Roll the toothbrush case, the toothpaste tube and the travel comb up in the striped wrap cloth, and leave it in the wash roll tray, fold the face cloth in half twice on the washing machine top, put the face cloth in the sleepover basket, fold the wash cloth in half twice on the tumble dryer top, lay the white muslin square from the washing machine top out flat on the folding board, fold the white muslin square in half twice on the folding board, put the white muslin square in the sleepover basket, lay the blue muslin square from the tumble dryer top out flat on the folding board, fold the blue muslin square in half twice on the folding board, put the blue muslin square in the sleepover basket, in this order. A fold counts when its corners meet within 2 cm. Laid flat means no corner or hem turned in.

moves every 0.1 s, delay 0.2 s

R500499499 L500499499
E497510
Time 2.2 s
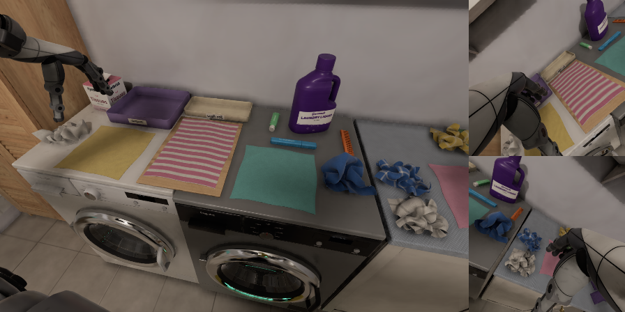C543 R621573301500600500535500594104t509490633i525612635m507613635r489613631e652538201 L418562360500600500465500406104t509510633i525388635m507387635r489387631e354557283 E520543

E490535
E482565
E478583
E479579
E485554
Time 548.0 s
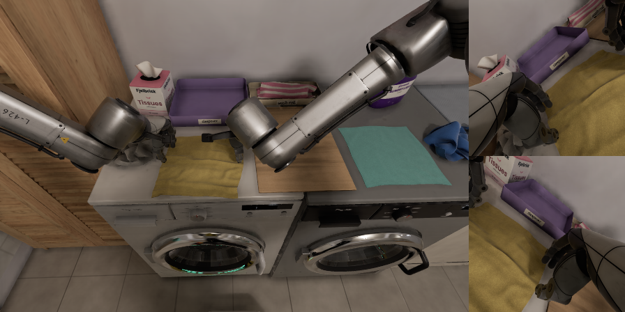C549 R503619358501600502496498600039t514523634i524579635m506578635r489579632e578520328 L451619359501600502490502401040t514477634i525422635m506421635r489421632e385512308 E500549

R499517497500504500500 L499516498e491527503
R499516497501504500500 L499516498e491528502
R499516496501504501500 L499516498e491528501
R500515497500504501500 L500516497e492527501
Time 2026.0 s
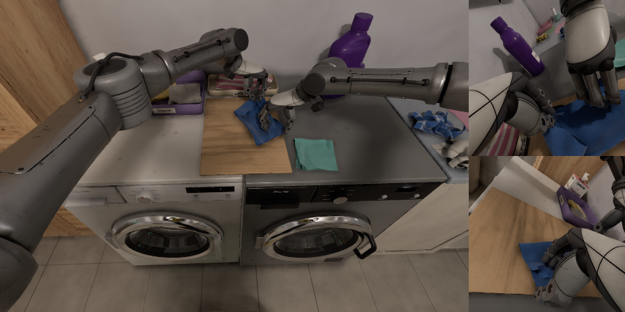C549 R535624389501600500407501537047t513519634i525582636m506583636r489583631e611547317 L519616419511599504407511465000t518455633i524441636m506440635r489446631e448555333 E500549

R514489485500504501500t500501500i500499500r500499500e515490488 Lt502479491
R516492484500505501500t500503500i500499500m500499500 Lt502479491
R517491483500505501500t500507499i500497499m500497499 Lt502479491
R517491483501504501500t500501500i500499500m500499500r500498500 Lt502479491
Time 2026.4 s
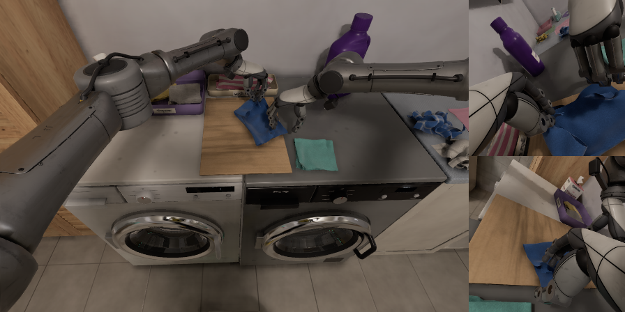C549 R541619383500600501409500541047t513519634i525582636m506583636r489583631e618540312 L519616419511599504407511465000t518455633i524441636m506440635r489446631e448555333 E500549

R517492483501505502500t500504500i500497500m500498500 Lt502479491
R517492483500505502500t500499500i500500501 Lt502479491
R517492483500505501500t500502500i500499500r500499500 Lt502479491
R516491484500505501500t500499500i500499500m500498500r500498500 Lt502479491
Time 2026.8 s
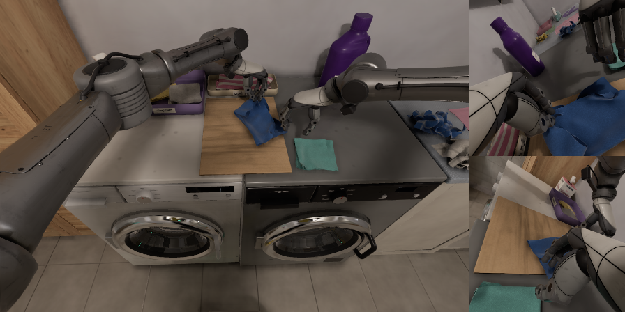C549 R548615377498600502412497547041t514523634i525580635m506581635r489581631e626537304 L519615419511599504407511465000t518455633i524441636m506440635r489446631e448555333 E500549

R516491483500505502500 Lt502479491
R512493486m500499500 Lt502479491
R506497493501501500500 Lt502479491
R500499498 Lt502479491
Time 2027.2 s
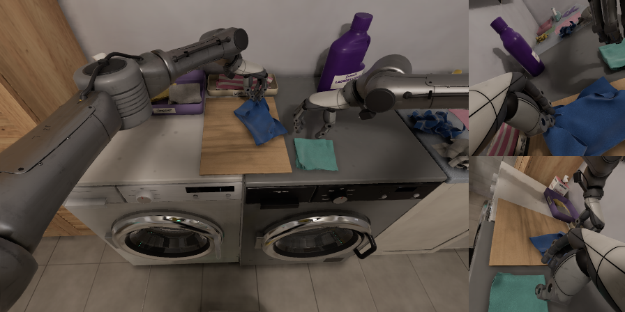C549 R555612370496600503416495554039t514523634i525579635m506579635r489579631e633534295 L519615419511599504407511465000t518455633i524441636m506440635r489446631e448555333 E500549

Lt502479491
Lt502479491
Lt502479491
R498499499t500501500i500499500m500499500r500499500 Lt502479491
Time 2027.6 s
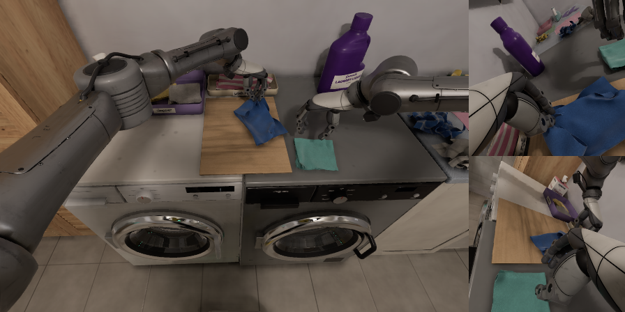C549 R556612370496600503416495554040t514523634i525579635m506579635r489579631e635533293 L519615419511599504407511465000t518455633i524441636m506440635r489446631e448555333 E500549

R492501504501500502500t500503500i500498500 Lt502479491
R485503509501499504500t500507499i500496499m500498499r500498500 Lt502479491
R482505511502498504500t500501500i500498500m500498500 Lt502479491
R481505512503498504500t500502500i500498500r500497500e488507516 Lt502479491
R482505512503498504500t500498501i500500501r500499500e487508517 Lt502479491
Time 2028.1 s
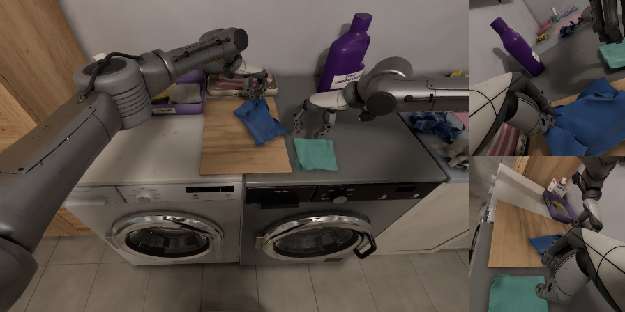C549 R553612372493600504416492553035t515526634i525576635m506577635r489578631e634535295 L519615419511599504407511465000t518455633i524441636m506440635r489446631e448555334 E500549

R482504511503499504500t500502500i500498500m500497500r500497500e489510514 Lt502479491
R482504511503499504500t500504499i500497499m500498499e488514515 Lt502479491
R482505511502498504500t500501500i500498500m500499500r500499500 Lt502479491
R482504512503498504500i500501500r500498500 Lt502479491
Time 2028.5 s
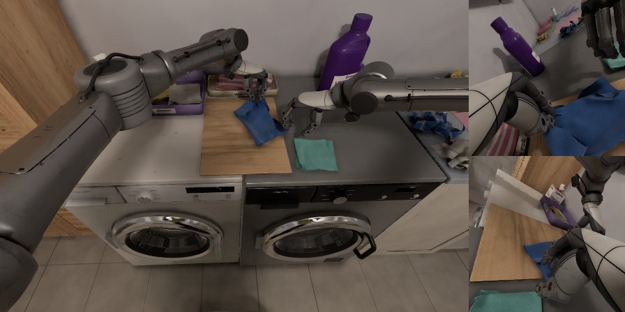C549 R546615378487599507415485550033t515526634i525575636m506575635r489576631e629538301 L519616419511599504407511465000t518455633i524441636m506440635r489446631e448555333 E500549

R482504512503498504500t500503500i500498500m500499500r500497500 Lt502479491
R481504511503499504500t500500501i500499500m500499500r500499500 Lt502479491
R481504511503499504500t500503500i500496500m500496500r500497500 Lt502479491
R482503511503498504500t500502500i500499500m500499500 Lt502479491
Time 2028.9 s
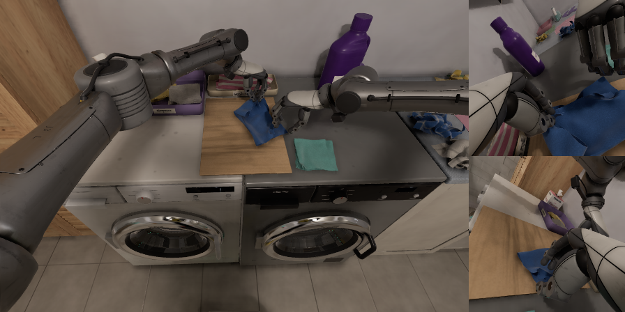C549 R538617383481598510414479547029t515528634i525573635m506574635r489573631e625544306 L519616419511599504407511465000t518455633i524441636m506440635r489446631e448556333 E500549

R482505511503498504500t501509498i500496499m500498499r500496500 Lt502479491
R484509510503497505500t500502500i500498500m500498500 Lt502479491
R486512509503495506500t500502500i500497500m500496500r500497500 Lt502479491
R488516507503493507500t500500501i500498501 Lt502479491
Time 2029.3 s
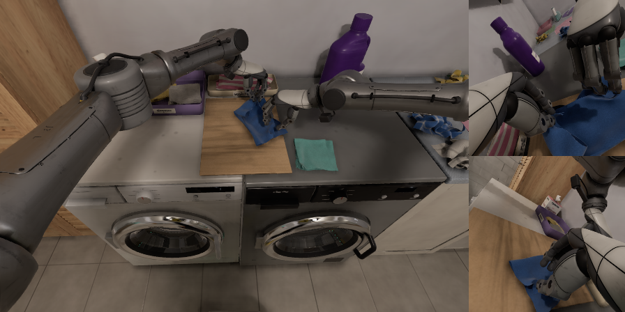C549 R531620389475596513415472544022t516533634i525570635m506572635r489569631e620550310 L519616419511599504407511465000t518455633i524441636m506440635r489446631e448556333 E500549

R490516506503493507500i500501500m500501500 Lt502479491
R494511503502496504500t500507498i500497499m500499500 Lt502479491
Rt500501500i500499500m500498500 Lt502479491
R498498498501500500500t500503499i500497500m500499500r500497500 Lt502479491
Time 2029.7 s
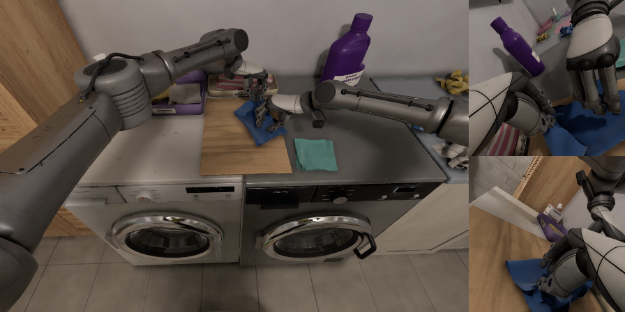C549 R525626393465593514414462535017t516535634i525567635m506568635r489567631e616565311 L519616419511599504407511465000t518455633i524441636m506440635r489446631e448556333 E500549

Rt500507498i499496499m500499499 Lt502479491
Rt500498500i500501500m500501500r499500500 Lt502479491
R500499499i500502501m500499501r500503500 Lt502479491
R504499499t499494502 Lt502479491
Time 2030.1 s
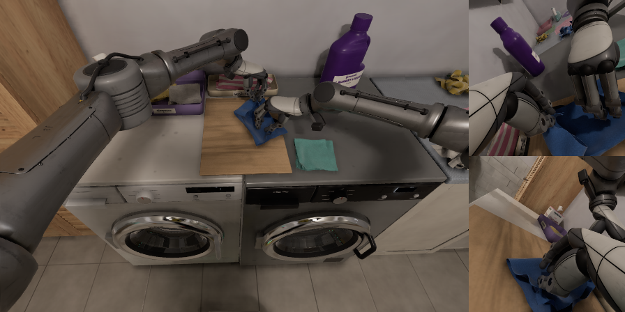C549 R525627393463592514414461534010t517540633i524564635m506567635r489564631e616567311 L519616419511599504407511465000t518455633i524441636m506440635r489446631e448556333 E500549

R507499498r500501500 Lt502479491
R509500498 Lt502479491
R509500497 Lt502479491
R509500498 Lt502479491
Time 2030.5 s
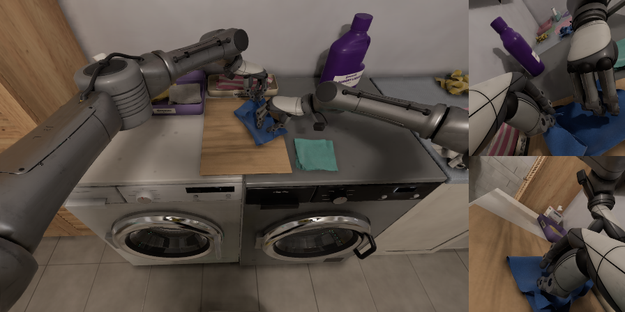C549 R526627393463592514415461534015t516535634i524566636m506566636r489567631e617568310 L519616419511599504407511465000t518455633i524441636m506440635r489446631e448556333 E500549

R508499498 Lt502479491
R508499498e500502500 Lt502479491
R509499497e502501498 Lt502479491
R509499497501500500500e502503498 Lt502479491
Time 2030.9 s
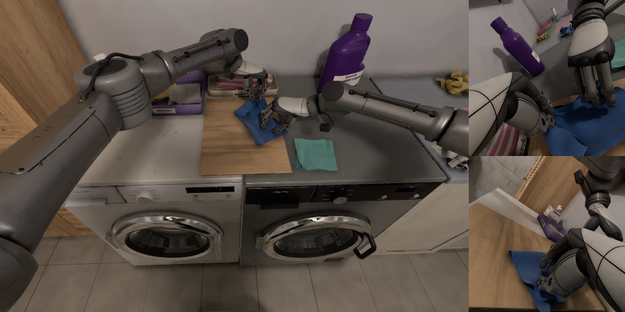C549 R531627392463592515415461534015t516535634i524566636m506566636r489567631e619569308 L519616419511599504407511465000t518455633i524441636m506440635r489446631e448556333 E500549

R509499497 Lt502479491
R508499497 Lt502479491
R508499497 Lt502479491
R508499497 Lt502479491
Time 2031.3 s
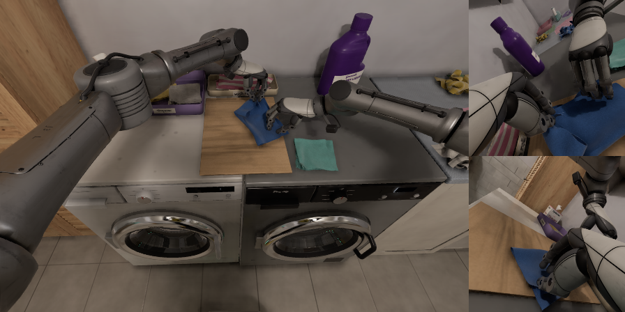C549 R535627392463592515415460534015t516535634i524566636m506566636r489567631e621568307 L519616419511599504407511465000t518455633i524441636m506440635r489446631e448555333 E500549

R508499497 Lt502479491
R509499498 Lt502479491
R508499498 Lt502479491
R504499498 Lt502479491
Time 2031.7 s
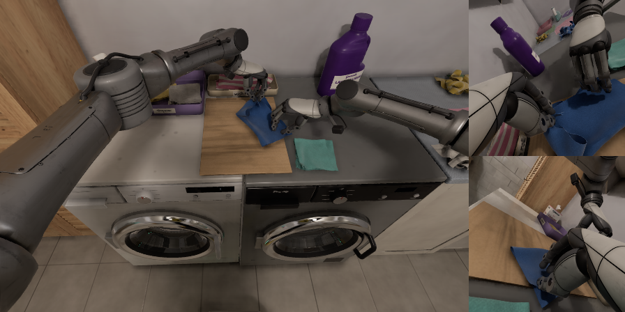C549 R539628391463592515415460533015t516535634i524566636m506566636r489567631e623569305 L519616419511599504407511465000t518455633i524441636m506440635r489446631e448555333 E500549

Lt502479491
Lt502479491
Lt502479491
Lt502479491
Lt502479491
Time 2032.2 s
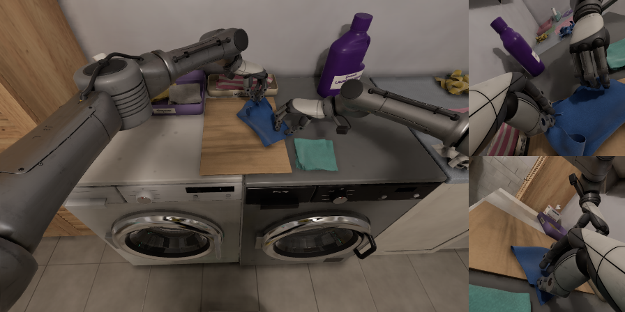C549 R541628391463592515415460534015t516535634i524566636m506566636r489567631e624569303 L519616419511599504407511465000t518455633i524441636m506440635r489446631e448555333 E500549

Lt502479491
R502491497499502497500t500498500i500502500m500502500r500502500 Lt502479491
R507480495497507494500t500500499i500499500m500499500r500499500 Lt502479491
R513475493496509492500t500497500i500503500m500503500r500503500e510457499 Lt502479491
R517478490496508493500t500499500i501500500m500500499r500501500e510460496 Lt502479491
R520483488496506494500t499496501i500504500m500504500r500504500 Lt502479491
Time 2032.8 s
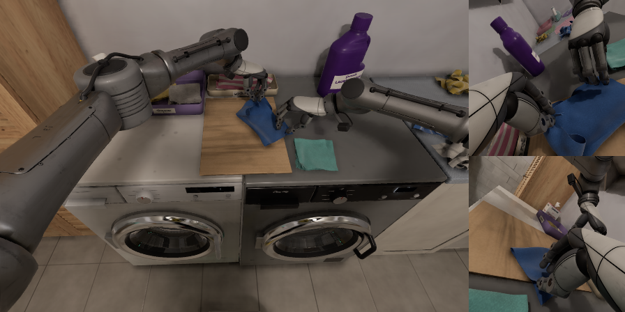C549 R543624390468594515415465538017t516534634i524567636m506567636r489567631e626563303 L519616419511599504407511465000t518455633i524441636m506440635r489446631e448555333 E500549

R523487486497504495500t500499500i500501500m501500500r500501500 Lt502479491
R524488485497503495500t499497500i500503500m500503500r500503500 Lt502479491
R524489485497504495500t500500499i500500499m500501500r501500500 Lt502479491
R524489485497504495500t500497500i500502500m500503500r500502500 Lt502479491
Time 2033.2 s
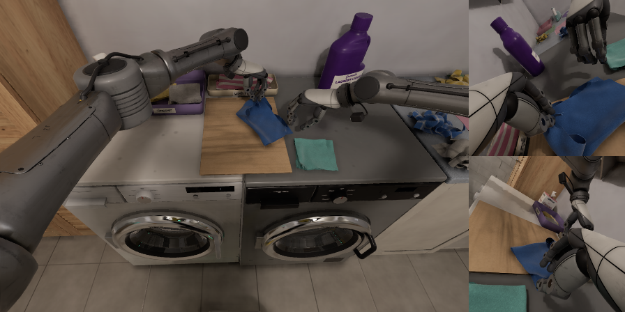C549 R552617386478597512416475548022t515532635i525570636m506569635r489570631e631548299 L519615419511599504407511465000t518455633i524441636m506440635r489446631e448555333 E500549

R525489485497504496500t500499500i500501500m500501500r500501500 Lt502479491
R525489486497504496500t499496500i500504500m500503500r500504500 Lt502479491
R524489486497504495500t500499500i500502500m500501500r500501500 Lt502479491
R524489486497504495500t500497500i500503500m500503500r500503500 Lt502479491
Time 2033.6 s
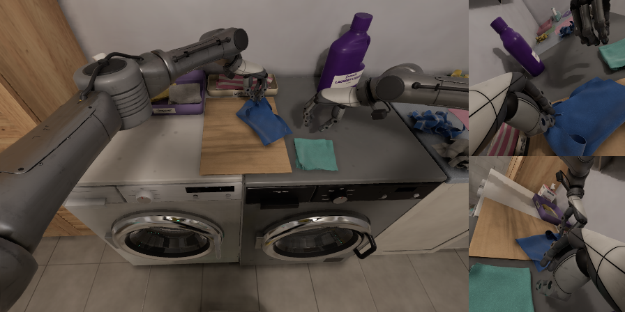C549 R563613379485598509418482554026t515530634i525571636m507572635r489572631e637542292 L519615419511599504407511465000t518455633i524441636m506440635r489446631e448555333 E500549

R524489486497504496500t500499500i500501500m500501500r500501500e507487486 Lt502479491
R524488486497503496500t499496500i500503500m500504500r500504500e506485486 Lt502479491
R523488486497503495500t499496500i500504500m500505500r500504500e506489486 Lt502479491
R517492489498503496500i500504500m500504500e504493490 Lt502479491
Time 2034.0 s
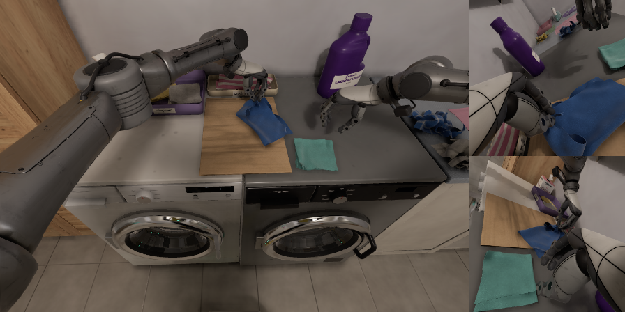C549 R574609374491599506420489559031t515527634i525574635m507574635r489575631e641536284 L519616419511599504407511465000t518455633i524441636m506440635r489446631e448556333 E500549

R508496494e501497497 Lt502479491
Rt500499500e499500502 Lt502479491
Lt502479491
Lt502479491
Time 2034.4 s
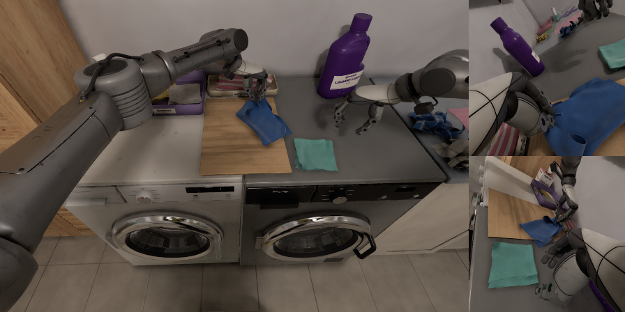C549 R582606370496600504422494562039t514524634i525578635m507579635r489579631e643532279 L519616419511599504407511465000t518455633i524441636m506440635r489446631e448556334 E500549

Lt502479491
L499497496t502479491
L500492494500498501500t502479491
L501487492500496501500t502479491
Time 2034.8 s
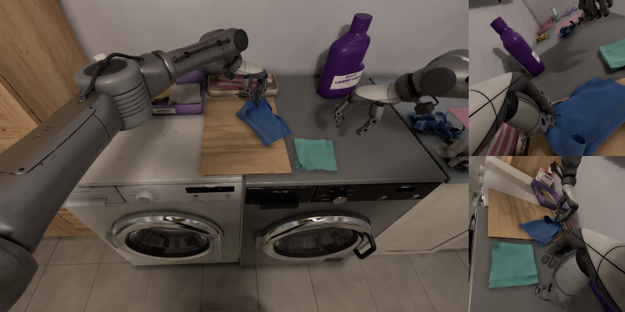C549 R582606370496600504422495562039t514523634i525579635m507579635r489579631e643532279 L519616419511599504407511465000t518455633i524441636m506440635r489446631e448556333 E500549

L502485491500496501500t502479491
L502485491499496501500t502479491
L502485491499496501500t502479491
L504485491499496501500t502479491
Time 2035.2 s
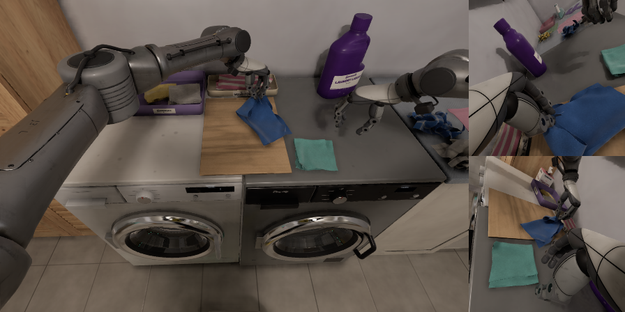C549 R582606370496600504422495562040t514523634i525579635m507579635r489579631e643532279 L520611416509600504409510460000t518455633i524441636m506440635r489446631e443552334 E500549

L504488490499496501500t502479491
L506493488499495501500t502479491
L507496488500494501500t502479491
R499498499 L508498486500494500500t502479491e499489500
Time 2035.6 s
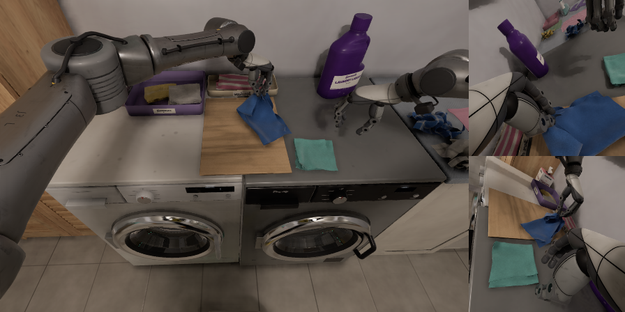C549 R582606370496600504422495562040t514523634i525579635m507579635r489579631e643532279 L522606413507600503411507454000t518455633i524441636m506440635r489446631e439547334 E500549

L509499485500494500500t502479491
L508498486500494501500t502479491
L508498487499494501500t502479491
L509500486499494500500t502479491
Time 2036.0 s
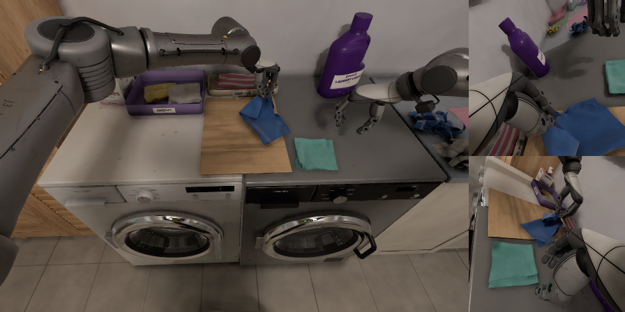C549 R582605370496600504422495562040t514523634i525579635m507579635r489579631e643531279 L526605408505600503416506446000t518455633i524441636m506440635r489446631e437541334 E500549

L509501487500494500500t502479491
L508502487500494501500t502479491
L507505488500495501500t502479491
L507509489499495500500t502479491
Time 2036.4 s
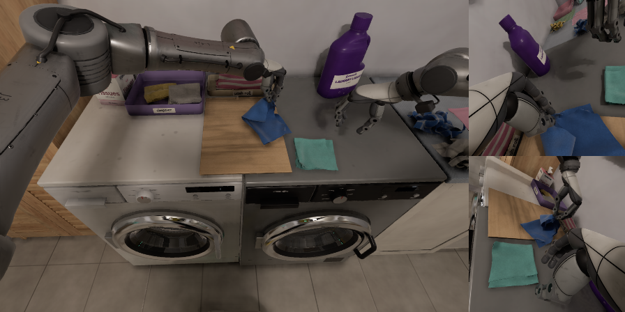C549 R582605370496600504422495562040t514523634i525579635m507579635r489579631e643531279 L530606403504600503421505439000t518455633i524441636m506440635r489446631e438537334 E500549

L506511490499495500500t502479491
L506510491500496500500t502479491
L506510491500496500500t502479491
L506510490500495501500t502479491
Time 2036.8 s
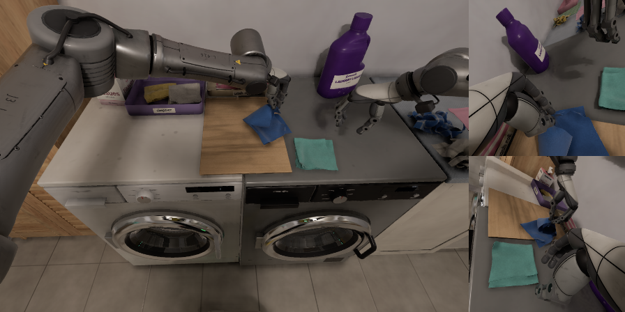C549 R582605370496600504422495562040t514523634i525579635m507579635r489579631e643531279 L533610399503600502426504433000t518455633i524441636m506440635r489446631e439538334 E500549

L506510490500495501500t502479491
L506508491500496500500t502479491
L503505494t502479491
L500501497500499500500t502479491
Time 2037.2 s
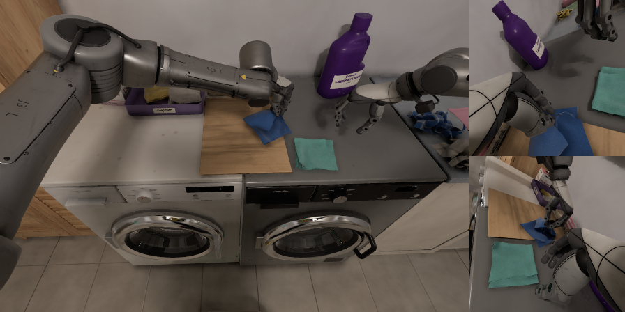C549 R582605370496600504422495562040t514523634i525579635m507579635r489579631e643531279 L536614396502600502430503428000t518455633i524441636m506440635r489446631e441541334 E500549

Lt502479491
Lt502479491
Lt502479491
L501502498t502479491
L507512497500499500500t502479491e513509500
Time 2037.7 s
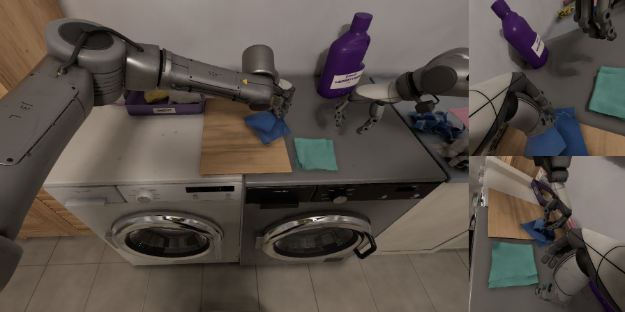C549 R582605370496600504422495562040t514523634i525579635m507579635r489579631e643531279 L536615395502600502431503427000t518455633i524441636m506440635r489446631e441542334 E500549

Re499501503 L514523495t502479491e519518499
L517529494500498499500t502479491e522523499
L514528494t502479491e518525498
L507516496501499500500t502479491
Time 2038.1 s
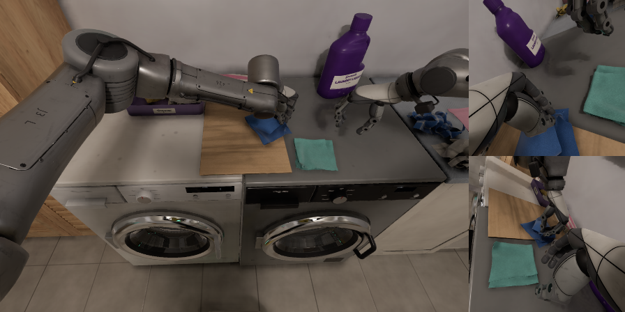C549 R582606370496600504422495562040t514523634i525579635m507579635r489579631e643532279 L541622394502600501432502427000t518455633i524441636m506440635r489446631e445546334 E500549

L501504498t502479491
Lt502479491
Lt502479491
R499499499 Lt502479491
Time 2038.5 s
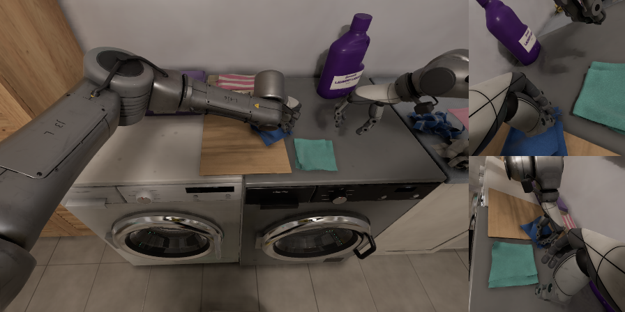C549 R582606370496600504422495562040t514523634i525579635m507579635r489579631e643532279 L544629393502600502433503426000t518455633i524441636m506440635r489446631e449552334 E500549

Lt502479491
L499499499t502479491
L499499500t502479491
Lt502479491
Lt502479491
Lt502479491
